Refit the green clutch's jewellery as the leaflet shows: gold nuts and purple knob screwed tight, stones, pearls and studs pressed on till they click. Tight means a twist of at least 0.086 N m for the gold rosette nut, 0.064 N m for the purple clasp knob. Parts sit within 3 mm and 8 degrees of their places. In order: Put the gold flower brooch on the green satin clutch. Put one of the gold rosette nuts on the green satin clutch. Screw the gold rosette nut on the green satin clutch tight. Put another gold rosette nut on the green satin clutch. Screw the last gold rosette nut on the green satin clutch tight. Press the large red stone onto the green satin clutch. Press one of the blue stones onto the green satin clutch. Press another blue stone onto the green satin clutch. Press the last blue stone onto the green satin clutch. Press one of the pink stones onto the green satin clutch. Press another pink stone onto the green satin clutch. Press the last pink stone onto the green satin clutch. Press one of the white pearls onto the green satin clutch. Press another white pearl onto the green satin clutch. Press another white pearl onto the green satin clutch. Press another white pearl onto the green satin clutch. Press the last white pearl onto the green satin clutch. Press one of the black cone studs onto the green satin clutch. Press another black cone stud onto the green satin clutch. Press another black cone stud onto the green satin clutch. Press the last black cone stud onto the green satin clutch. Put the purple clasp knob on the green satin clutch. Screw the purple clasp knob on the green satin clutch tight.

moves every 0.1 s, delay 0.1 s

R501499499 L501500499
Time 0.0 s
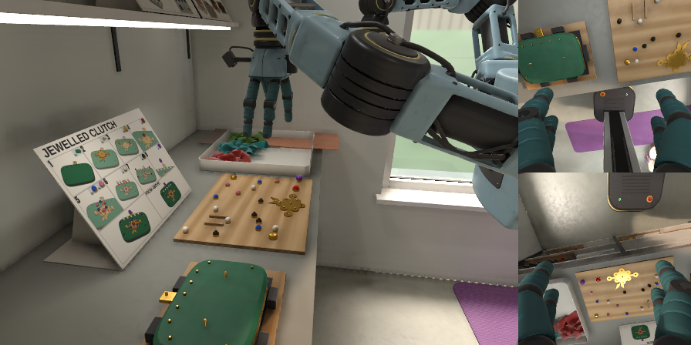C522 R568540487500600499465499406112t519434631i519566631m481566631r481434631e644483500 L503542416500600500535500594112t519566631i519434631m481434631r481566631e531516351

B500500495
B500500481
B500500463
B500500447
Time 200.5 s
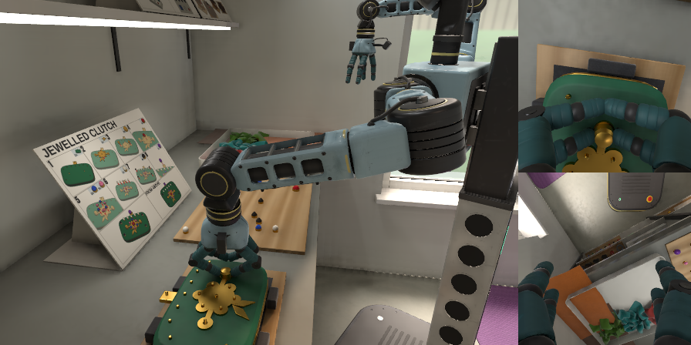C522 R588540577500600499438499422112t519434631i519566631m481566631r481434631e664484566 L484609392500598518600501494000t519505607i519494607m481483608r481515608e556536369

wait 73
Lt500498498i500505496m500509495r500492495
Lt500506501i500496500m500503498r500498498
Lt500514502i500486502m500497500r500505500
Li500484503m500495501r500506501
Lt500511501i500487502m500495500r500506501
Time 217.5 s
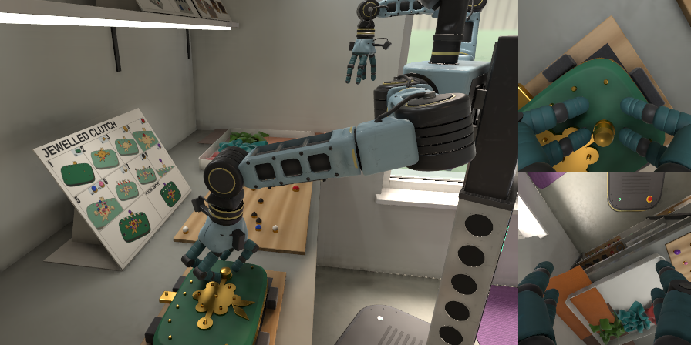C522 R588540577500600499438499422112t519434631i519566631m481566631r481434631e664484566 L480610391487598513574501568028t519522609i519478609m481478609r481522609e559534369

Lt500495500i500505500r500495500
Lt500495500i500505500m500499500r500495500
Lt500495500i500505500m500499500r500495500
Lt500495500i500505500r500501500
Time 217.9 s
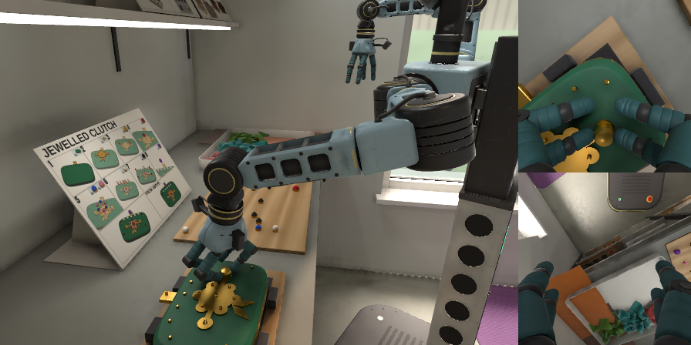C522 R588540577500600499438499422112t519434631i519566631m481566631r481434631e664484566 L480610391487598513574501568017t519516609i519483609m481481609r481517609e559534369

Lt500495500i500505500r500501500
Lt500495500i500505500
Lt500495500i500505500
Lt500495500i500505500
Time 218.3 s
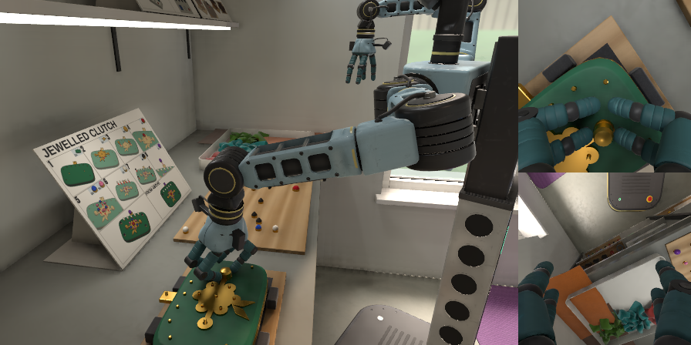C522 R588540577500600499438499422112t519434631i519566631m481566631r481434631e664484566 L480609391487598513574501568004t519510609i519489609m481480609r481517610e559534369

Lt500496500i500505500
Lt500500499i500501499m500502499r500497499
Lt500499497i500504496m500506497r500494496
Lt500496495i500508492m500510494r500490493
Lt500494495i500509492m500511493r500489492
hold
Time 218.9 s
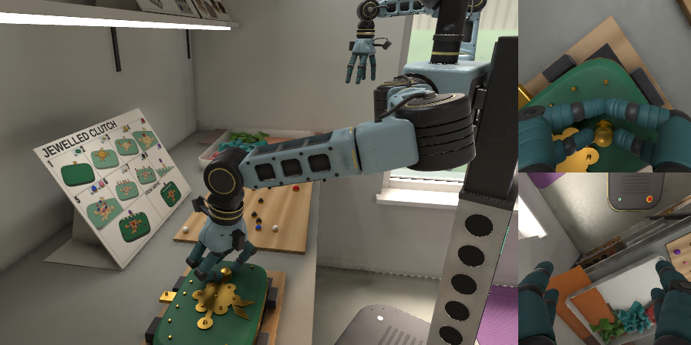C522 R588540577500600499438499422112t519434631i519566631m481566631r481434631e664484566 L480610391487598513574501568000t519505607i519494607m481483608r481515608e559534369

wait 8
L503498502500510500500
L504498503500519500500
L505498503500527500500
L505498502500528500500
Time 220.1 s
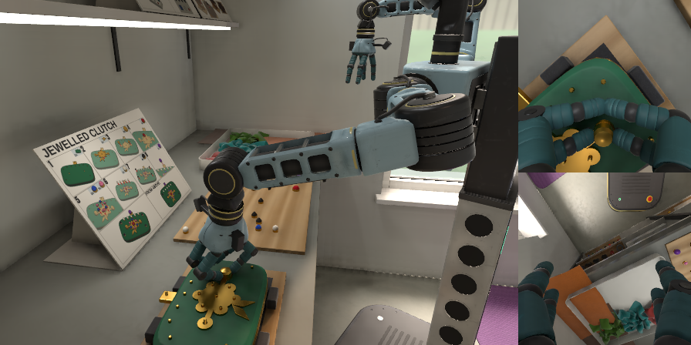C522 R588540577500600499438499422112t519434631i519566631m481566631r481434631e664484566 L480610391488598514579501561000t519505607i519494607m481483608r481515608e559534369

L504498502500521500500
hold
hold
hold
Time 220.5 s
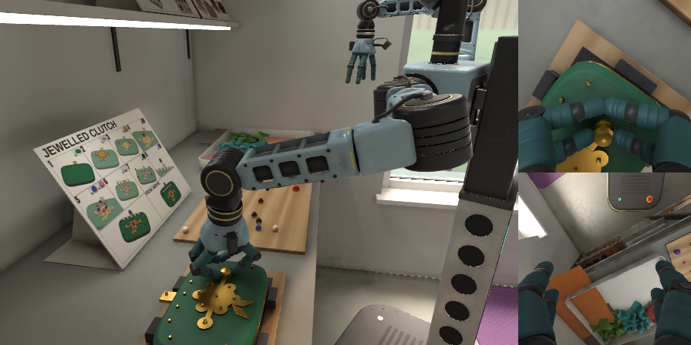C522 R588540577500600499438499422112t519434631i519566631m481566631r481434631e664484566 L481610392492598516592501540000t519505607i519494607m481483608r481515608e558534369

hold
L503498500500510500500
L505498501500520500500e498504500
L506498501500528500500e498505500
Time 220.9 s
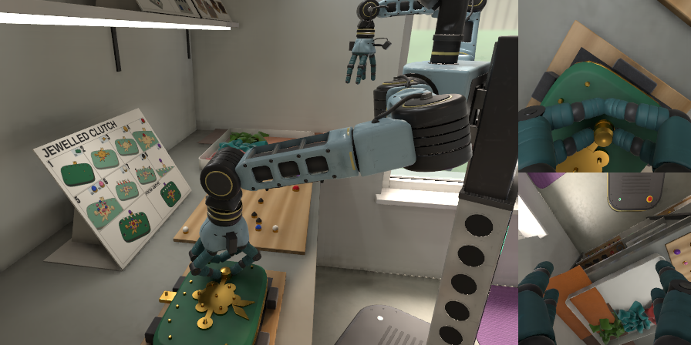C522 R588540577500600499438499422112t519434631i519566631m481566631r481434631e664484566 L481610392493598517593501537000t519505607i519494607m481483608r481515608e558534369

L506498501500529500500
L505499501499521500500
hold
L502498501
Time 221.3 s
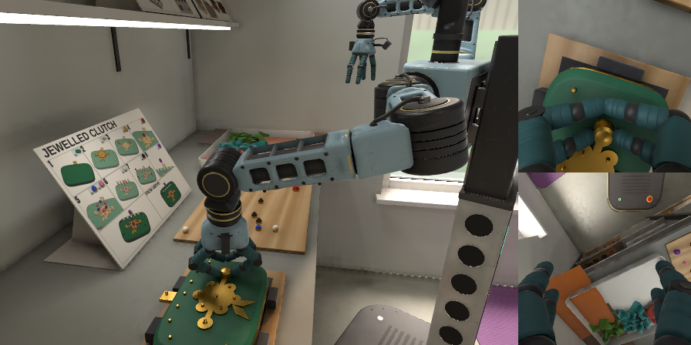C522 R588540577500600499438499422112t519434631i519566631m481566631r481434631e664483566 L483610392498598518600501508000t519505607i519494607m481483608r481515608e557535369

L502498501500501500500
hold
L501498500
L501498500
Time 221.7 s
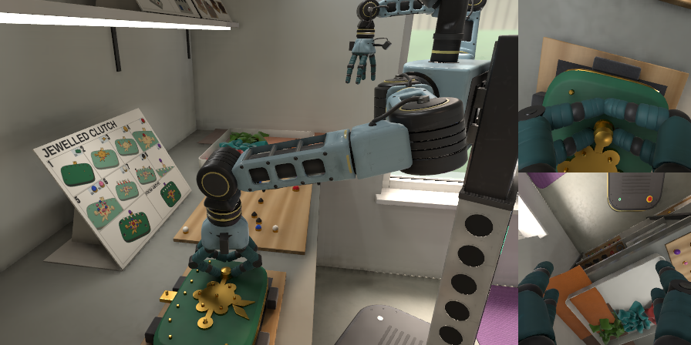C522 R588540577500600499438499422112t519434631i519566631m481566631r481434631e664483566 L483610392499598518600501505000t519505607i519494607m481483608r481515608e557535369

L501498500500502500500
L502498500500505500500
L503498500500507500500
L503498500500508500500
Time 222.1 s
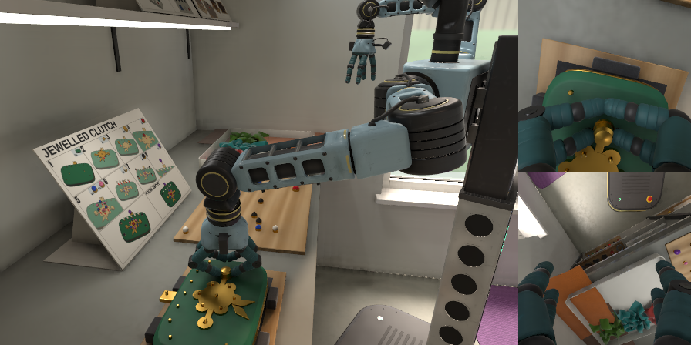C522 R588540577500600499438499422112t519434631i519566631m481566631r481434631e664483566 L483610392499598518600500502000t519505607i519494607m481483608r481515608e556535369

L503498500499507500500
L502498500
hold
L501498500500501500500
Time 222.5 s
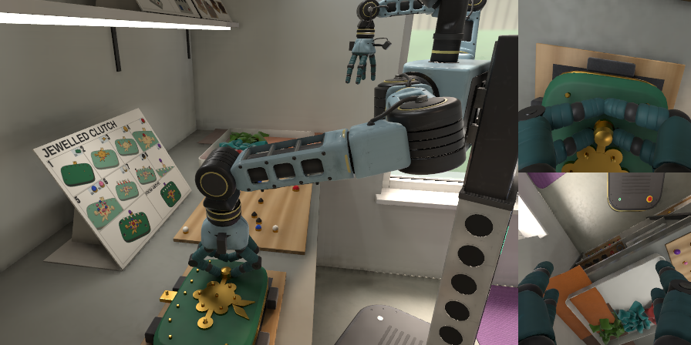C522 R588540577500600499438499422112t519434631i519566631m481566631r481434631e664483566 L484610392501598518600500495000t519505607i519494607m481483608r481515608e556535369

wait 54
Lt500496497i500507494r500490494
Lt500501499i500502497m500507496r500494496
Lt500510501i500492500m500500499r500501499
Lt500512502i500485502m500496501r500506501
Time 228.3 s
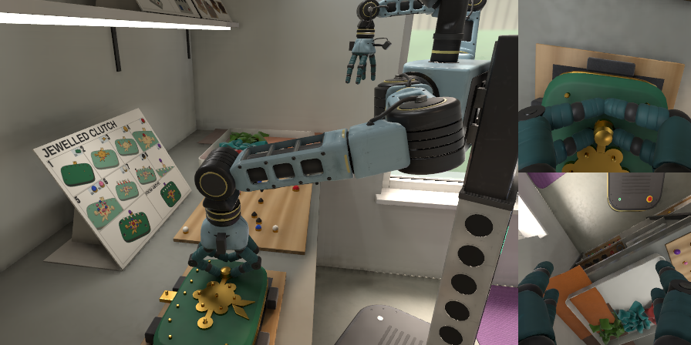C522 R588540577500600499438499422112t519434631i519566631m481566631r481434631e664483566 L484610392501598518600500494000t519506607i519494607m481483608r481515608e556535369

Lt500514503i500485503m500495501r500507501
Lt500509502i500490502r500506501
Lt500505500r500503500
Li500498500m500499500
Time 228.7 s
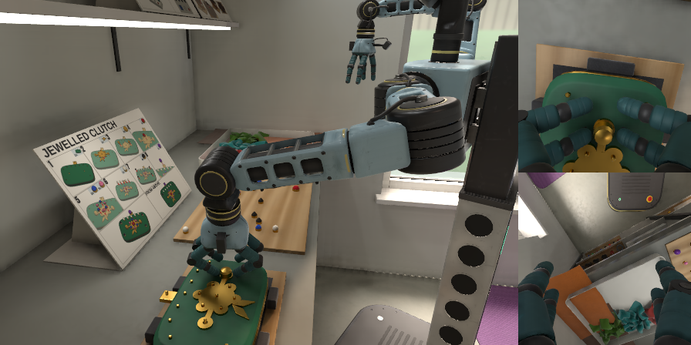C522 R588540577500600499438499422112t519434631i519566631m481566631r481434631e664483566 L484609392501598518600500494024t519520609i519480609m481479609r481521609e556535369

L501499500500498500500
L499499500500489500500
L497499500500476500500
L494499499500459500500e506499499
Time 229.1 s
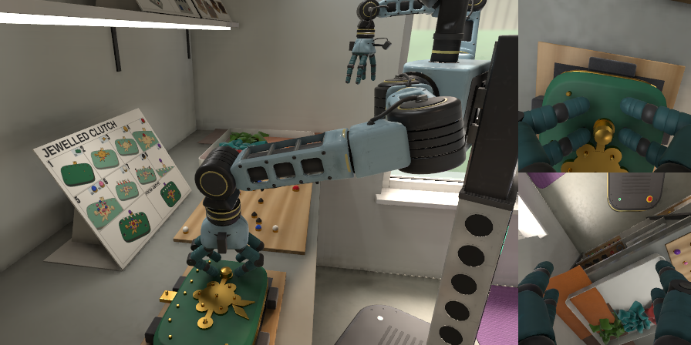C522 R588540577500600499438499422112t519434631i519566631m481566631r481434631e664483566 L483609392500598518600500500027t519522609i519478609m481478609r481522609e556535369

L493499498500446500500e506498499
L493499497500445501500e507498499
L494499497500454501500e505497499
L497500497500470501500
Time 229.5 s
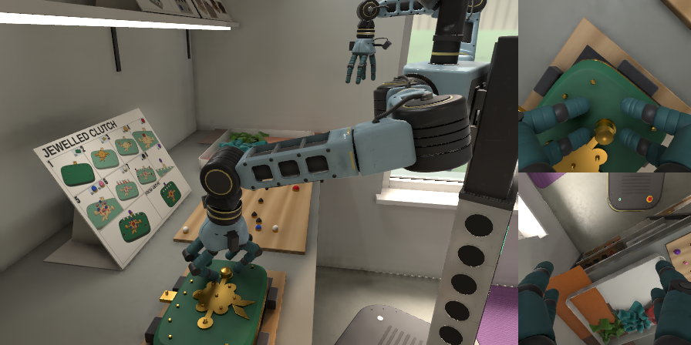C522 R588540577500600499438499422112t519434631i519566631m481566631r481434631e664484566 L481609391491598515585500552027t519522609i519478609m481478609r481522609e558534369

hold
hold
hold
L501499500
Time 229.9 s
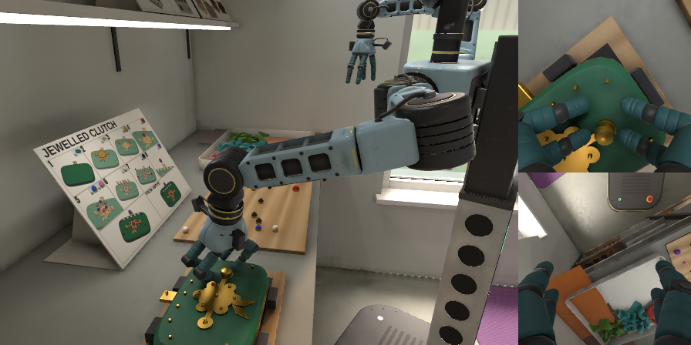C522 R588540577500600499438499422112t519434631i519566631m481566631r481434631e664483566 L480609391487598513574501568027t519522609i519478609m481478609r481522609e559534369

hold
Lt500495500i500505500m500505500r500495500
hold
Lt500495500i500505500r500495500
Lt500495500i500505500m500505500r500495500
Lt500495500i500505500m500505500r500499500
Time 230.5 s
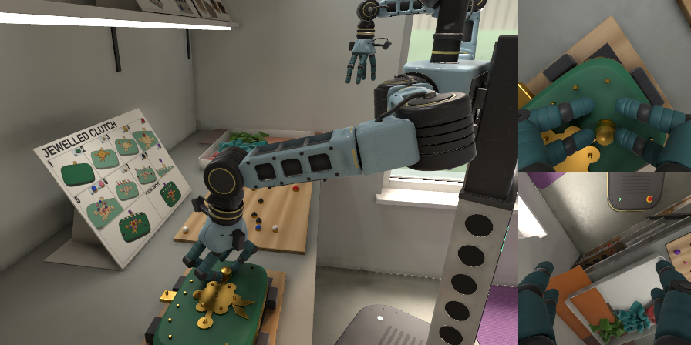C522 R588540577500600499438499422112t519434631i519566631m481566631r481434631e664483566 L480609391487598513574500568017t519517609i519483609m481482609r481518609e559534369

Lt500495500i500505500m500499500r500501500
Lt500495500i500505500m500499500
Lt500495500i500505500
Lt500495500i500505500
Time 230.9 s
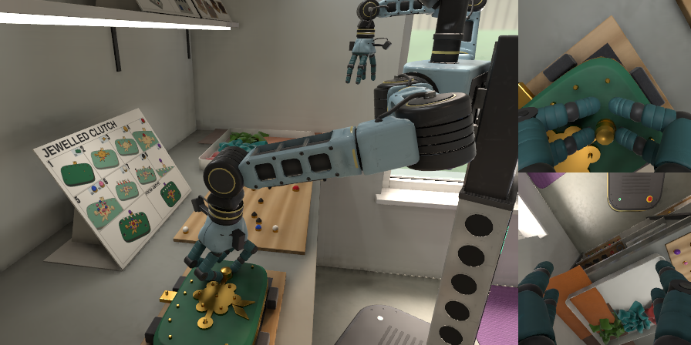C522 R588540577500600499438499422112t519434631i519566631m481566631r481434631e664483566 L480609391487598513574500568005t519510609i519489609m481482609r481519610e559534369

Lt500495500i500505500
Lt500498500i500503500m500501500r500499500
Lt500500499i500502498m500504498r500496498
Lt500498496i500505494m500508495r500492495
Lt500495495i500509492m500511493r500489493
Lm500511493r500489493
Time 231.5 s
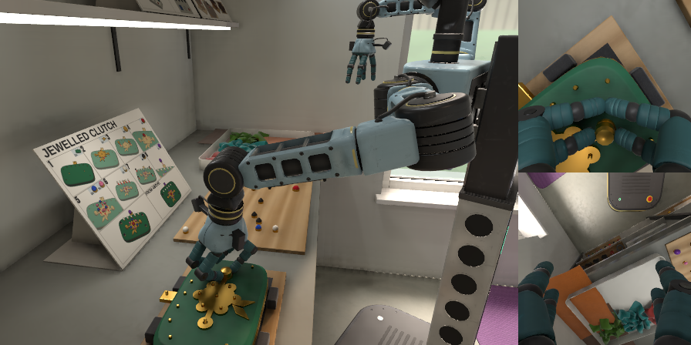C522 R588540577500600499438499422112t519434631i519566631m481566631r481434631e664483566 L480609391487598513574500568000t519506607i519494608m481484609r481517609e559534369

hold
Lm500510493
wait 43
L503499501500511500500
L504499503500522500500
L505499503500531500500
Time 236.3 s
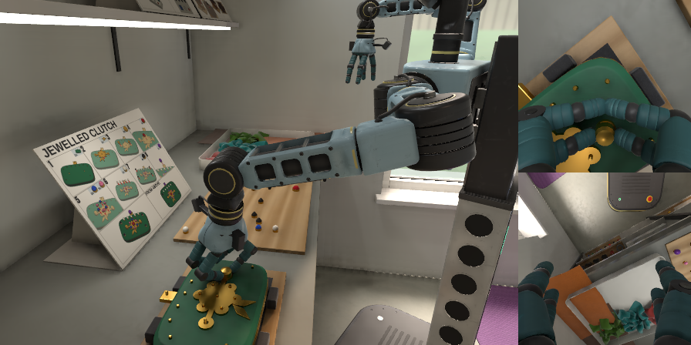C522 R588540577500600499438499422112t519434631i519566631m481566631r481434631e664483566 L480609391488598513575501566000t519506607i519495607m481484608r481516608e559534369

L506499503500533500500
L505498502500525500500
hold
hold
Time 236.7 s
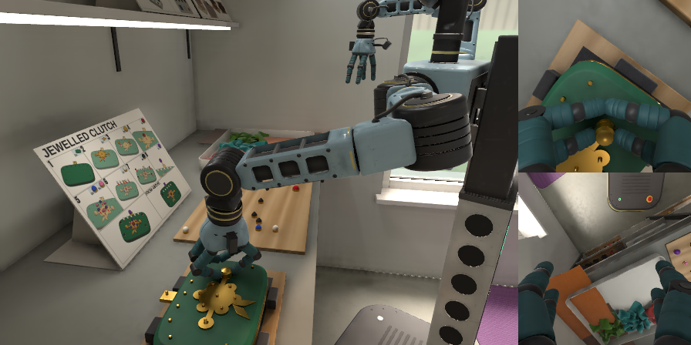C522 R588540577500600499438499422112t519434631i519566631m481566631r481434631e664483566 L481609392493598517593501538000t519506607i519495607m481484608r481516608e558534369

hold
hold
L503499501500511500500e499504500
L505499501500522500500e499505500
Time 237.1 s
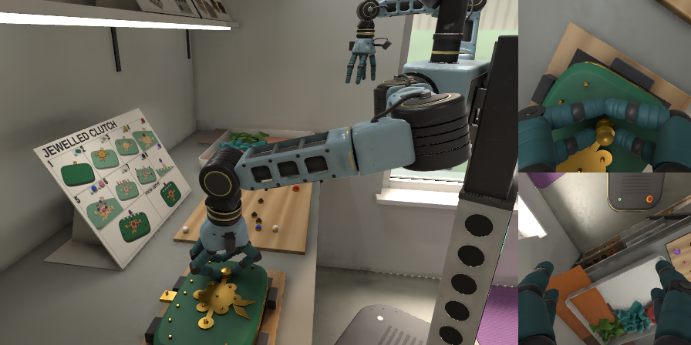C522 R588540577500600499438499422112t519434631i519566631m481566631r481434631e664483566 L482609392494598517594500533000t519506607i519495607m481484608r481516608e557534369

L506499502500531500500e495505501
L507499502500533500500e495503501
L505499501500524500500
hold
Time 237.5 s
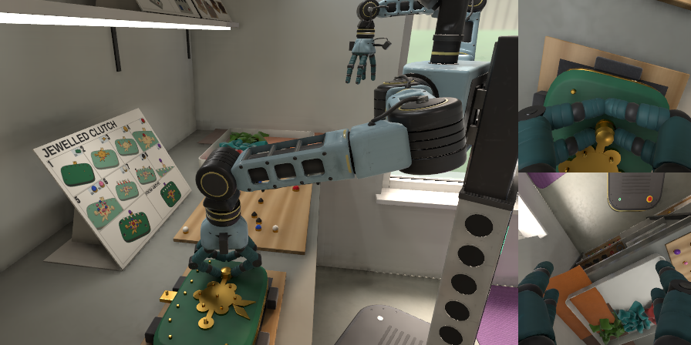C522 R588540577500600499438499422112t519434631i519566631m481566631r481434631e664484566 L483610392499598518600500502000t519506607i519495607m481484608r481516608e556535369

L502499501499505500500
hold
hold
hold
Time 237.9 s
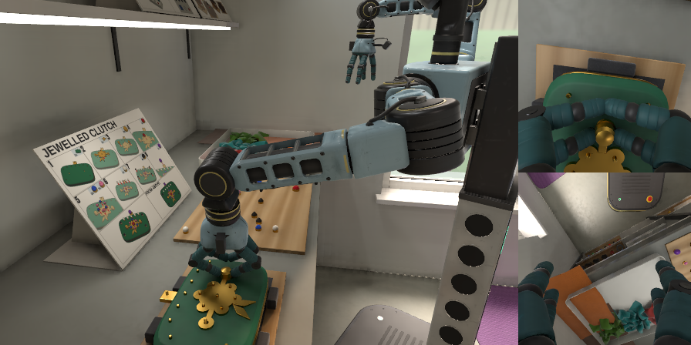C522 R588540577500600499438499422112t519434631i519566631m481566631r481434631e664484566 L483610392501598518600500494000t519506607i519495607m481484608r481516608e556535369

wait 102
Lt500498498i500505496m500509494r500491494
Lt500505500i500497499m500503497r500497497
Lt500512502i500487502m500496500r500503500
Lt500514502i500484502m500494500r500505500
Lt500511502m500494501r500506501
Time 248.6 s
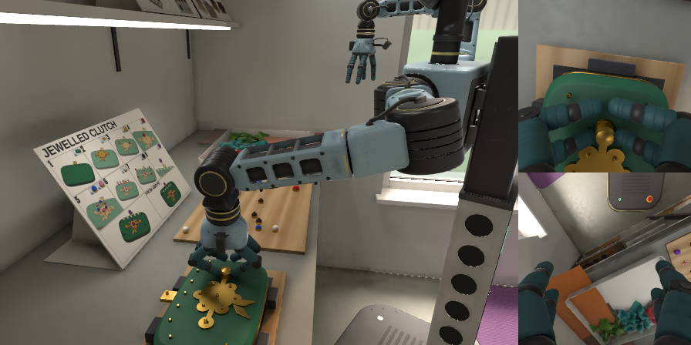C522 R588540577500600499438499422112t519434631i519566631m481566631r481434631e664484566 L484610392501598518600500494009t519513608i519488608m481482608r481518608e556535369

hold
Lr500502500
Lt500501500
L500499500500494500500r500499500
L499498500500483500500
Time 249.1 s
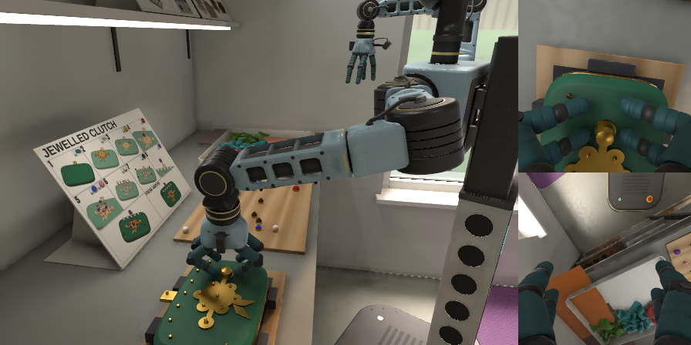C522 R588540577500600499438499422112t519434631i519566631m481566631r481434631e664484566 L484609392501598518600500494027t519522609i519478609m481478609r481523609e556535369

L496497499500467501500
L494496498500451501500e509497498
L493496496500439501500e510497498
L492496495500432500500e507496499
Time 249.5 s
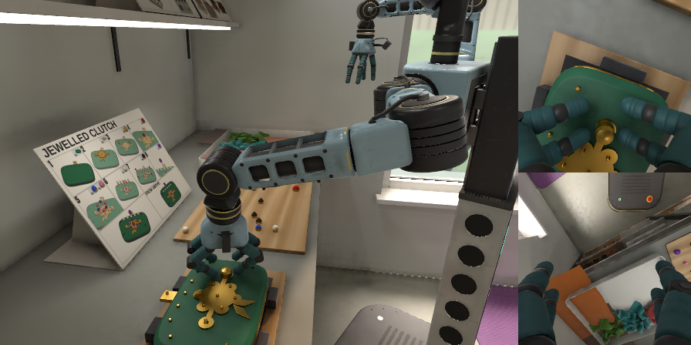C522 R588540577500600499438499422112t519434631i519566631m481566631r481434631e664484566 L482609392495598517597500523027t519522609i519478609m481478609r481522609e557534369

L492497493500429500500e504494500
L493497492500429501500e503493500
L495498490500429501500e502493500
L498498489500429501500e499493501
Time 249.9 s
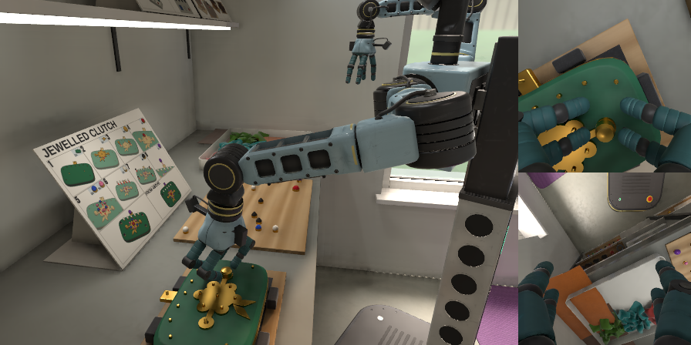C522 R588540577500600499438499422112t519434631i519566631m481566631r481434631e664484566 L479608390485599509553500585027t519522609i519478609m481478609r481522609e559533369

L500499488500428501500e497494501
L502498489500428501500e496496501
L504498490500429501500e493497502
L507499490500429500500e491498502
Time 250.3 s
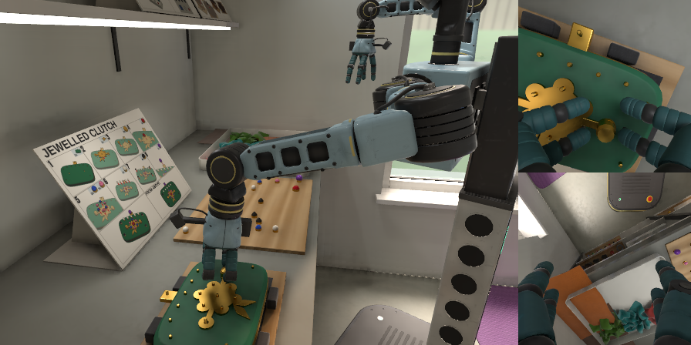C522 R588540577500600499438499422112t519434631i519566631m481566631r481434631e664484566 L478608386483598495477500597027t519522609i519478609m481478609r481522609e558531369

L509499492500429500500e491499502
L510499493500428500500e490500502
L511499495499428500500e488502503
L511499497499428500500e488503503
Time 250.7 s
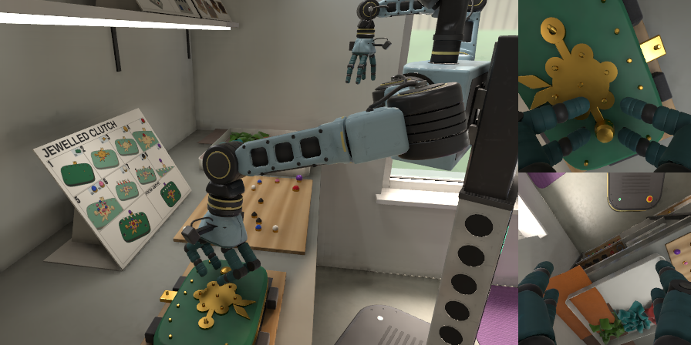C522 R588540577500600499438499422112t519434631i519566631m481566631r481434631e664484566 L481608383491598485414500551027t519522609i519478609m481478609r481522609e556531369

L512499500499429500500e489503503
L512499503500429500500e491503502
L513500505500429499500e492503502
L512499506500429499500e492503502
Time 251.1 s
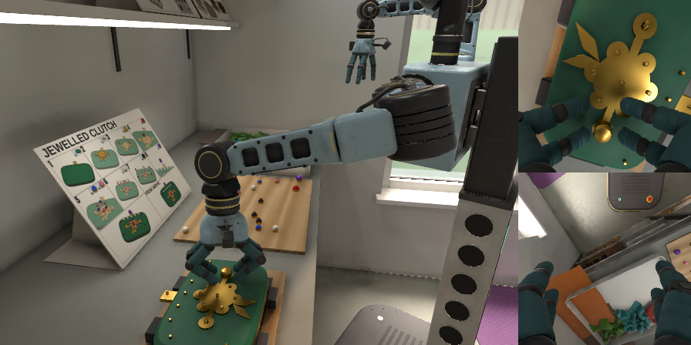C522 R588540577500600499438499422112t519434631i519566631m481566631r481434631e664484566 L484608382505598483404500474027t519522609i519478609m481478609r481522609e552531370

L510500508500429499500e496503501
L508499509500429500500e496503501
L506500510500429500500e499502500
L504500511500429500500e500502500
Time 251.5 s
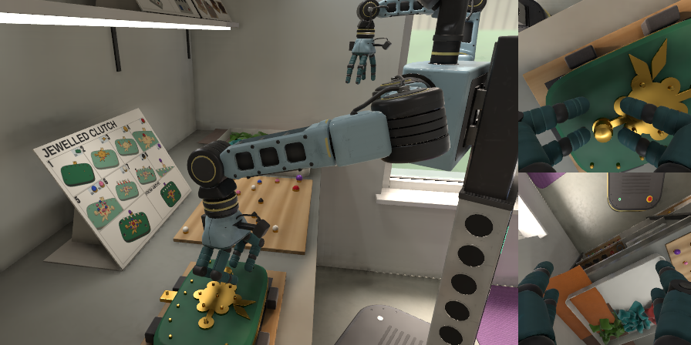C522 R588540577500600499438499422112t519434631i519566631m481566631r481434631e664484566 L488608385516598492452500413027t519522609i519478609m481478609r481522609e551532371

L501500511500429500500e503501499
L499500511500428500500e503501499
L497500510500434500500e506500498
L497500508501445500500e506500498
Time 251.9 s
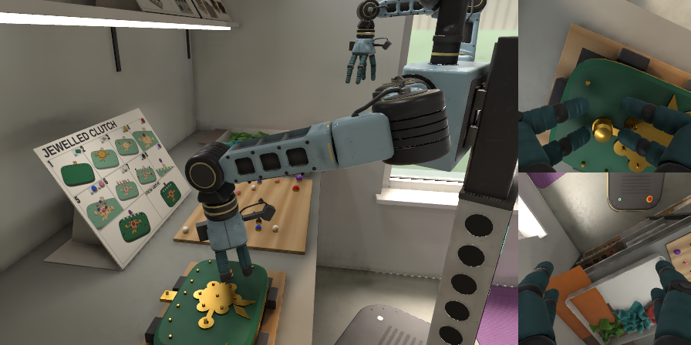C522 R588540577500600499438499422112t519434631i519566631m481566631r481434631e664484566 L488608388517598505529500404027t519522609i519478609m481478609r481522609e551533370

L498500506501462500500
L499499503501479500500
L500499501500491500500
hold
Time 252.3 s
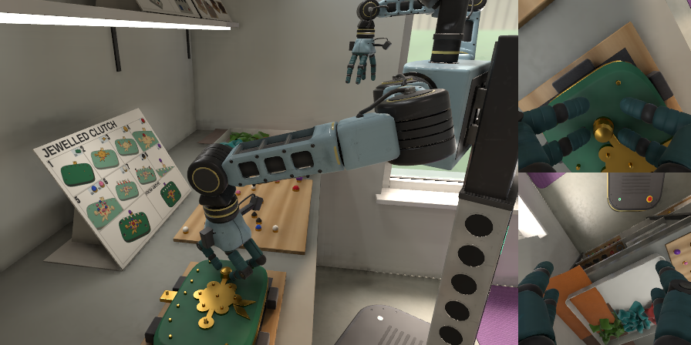C522 R588540577500600499438499422112t519434631i519566631m481566631r481434631e664483566 L487608391512598513572500431027t519522609i519478609m481478609r481522609e553533370

L501499500
hold
Lt500495500i500505500m500505500r500495500
L502500501
L502500502t500495500i500505500m500505500r500495500
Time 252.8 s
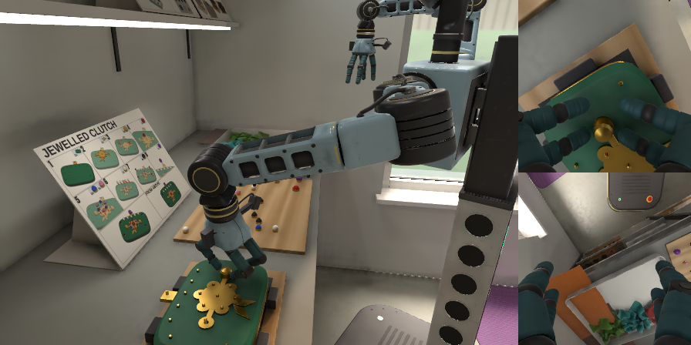C522 R588540577500600499438499422112t519434631i519566631m481566631r481434631e664483566 L487608391512598513574500433025t519521609i519479609m481478609r481521609e553533370

Lt500495500i500505500m500505500r500495500
L501500501t500495500i500505500m500499500r500495500
Lt500495500i500505500m500499500r500501500
Lt500495500i500505501r500501500
